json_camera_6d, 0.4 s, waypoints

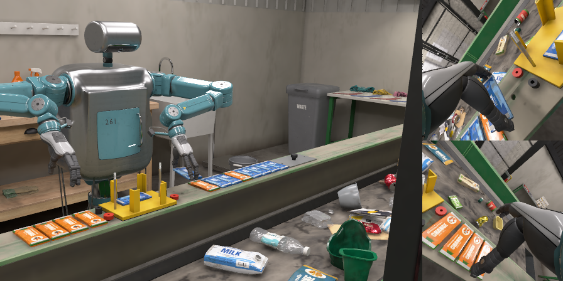R -431 111 1365, -8 98 16, 71 17 -68, 96, tips 15 -26 114, 21 120 115, 4 120 116. L -98 118 1712, 4 96 26, -56 -19 81, 96, tips 16 21 118, 21 -109 123, 4 -109 124. Base. Camera 593, 3 -97 -23
{"right": {"position": [-0.431, 0.111, 1.365], "rotation": [0.700, -0.055, 0.712, 0.709, 0.170, -0.684], "gripper": 0.096, "thumb": [0.015, -0.026, 0.114], "index": [0.021, 0.120, 0.115], "middle": [0.004, 0.120, 0.116]}, "left": {"position": [-0.098, 0.118, 1.712], "rotation": [-0.828, 0.182, -0.531, -0.560, -0.194, 0.806], "gripper": 0.096, "thumb": [0.016, 0.021, 0.118], "index": [0.021, -0.109, 0.123], "middle": [0.004, -0.109, 0.124]}, "base": [0.000, 0.000, 0.000]}

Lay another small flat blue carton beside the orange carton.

{"right": {"position": [-0.431, 0.111, 1.366], "rotation": [0.699, -0.054, 0.713, 0.710, 0.170, -0.684], "gripper": 0.096, "thumb": [0.015, -0.026, 0.114], "index": [0.021, 0.121, 0.114], "middle": [0.004, 0.120, 0.116]}, "left": {"position": [-0.083, 0.172, 1.743], "rotation": [-0.706, 0.227, -0.671, -0.707, -0.173, 0.685], "gripper": 0.096, "thumb": [0.015, 0.017, 0.119], "index": [0.021, -0.102, 0.125], "middle": [0.004, -0.106, 0.124]}, "base": [0.000, 0.000, 0.000]}
